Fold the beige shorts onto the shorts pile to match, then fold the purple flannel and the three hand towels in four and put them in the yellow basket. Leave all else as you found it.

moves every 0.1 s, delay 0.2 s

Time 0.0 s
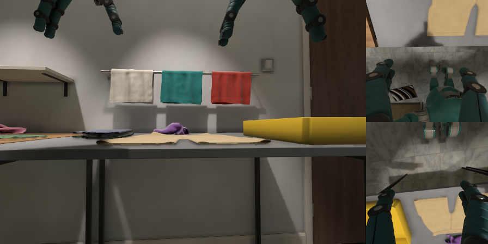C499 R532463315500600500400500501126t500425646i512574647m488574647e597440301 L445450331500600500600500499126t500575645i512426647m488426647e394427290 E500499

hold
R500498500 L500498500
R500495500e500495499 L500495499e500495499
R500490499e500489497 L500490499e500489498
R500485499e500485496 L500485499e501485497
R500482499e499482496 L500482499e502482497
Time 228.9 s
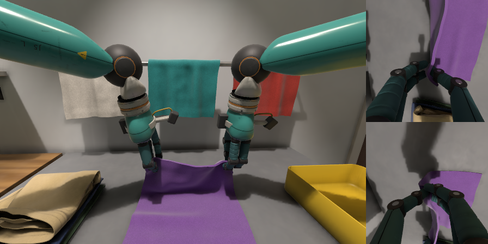C515 R527552343496598520504521402000t500495644i512502644m488509646e589480289 L479551340516596522507521402000t500510646i512494648m488494647e411476285 E497515

E498519
E496548
E494577
E493592
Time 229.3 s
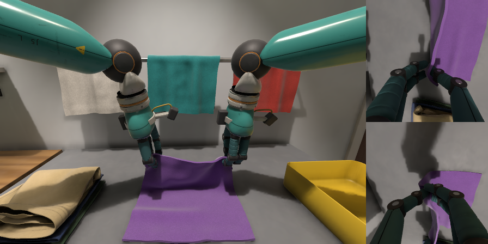C518 R526551343496598520505521402000t500495644i512502644m488509646e589479289 L479550340516596522507521402000t500510646i512494648m488494647e411475284 E497517

E494584
E496557
hold
hold
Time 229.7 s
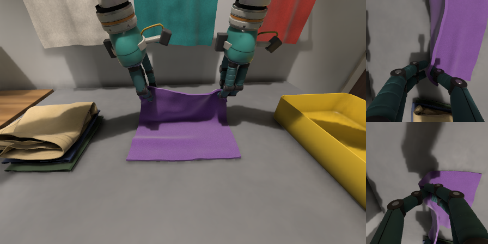C539 R523544344495598520507521402000t500495644i512502644m488509646e587472292 L476544341516596522509521403000t500510646i512494648m488494647e410468283 E495538

hold
hold
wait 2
R500501497501500500500e502496500 L500501497501500500500
R499501493502501501500 L499501494502500500500e495495499
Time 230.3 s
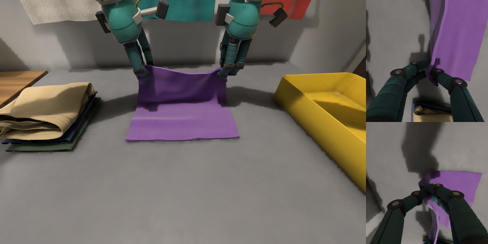C542 R523543345495598520507521402000t500495644i512502644m488509646e587471293 L475542341516596522510521403000t500510646i512494648m488494647e409467283 E495542

R500502489504501500500 L499502492503500500500
R500503487505501500500 L499503490504501500500
R500505484505501500500 L499506487505501500500
R500506482506502500500 L499506485505501500500
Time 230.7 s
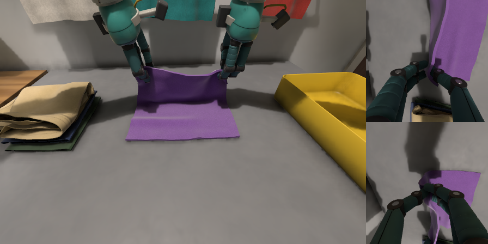C542 R523543342495597524506524403000t500495644i512502644m488509646e589470293 L475542339516596525510524403000t500510646i512494648m488494647e408465283 E495542

R500507482506501500500 L499507485505501500500
R500508482505501500500 L499508485506501501500
R500509482505501499500 L499510485506500502500
R500511482506501499500 L499510486505500502500
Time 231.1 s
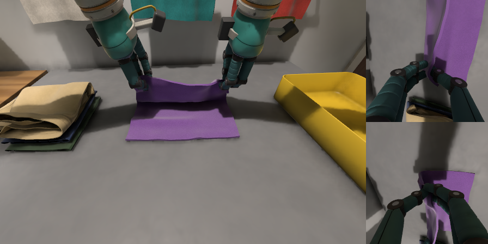C542 R523545335496595532505532406000t500495644i512502644m488509646e593471291 L475545333516593532508531405000t500510646i512494648m488494647e403466281 E495542

R499512483506501499500 L499511485505500502500
R500511484506501499500 L499511485506500502500
R500512484505501499500 L500511486506499501500
R500512485505500499500 L500511487505499501500
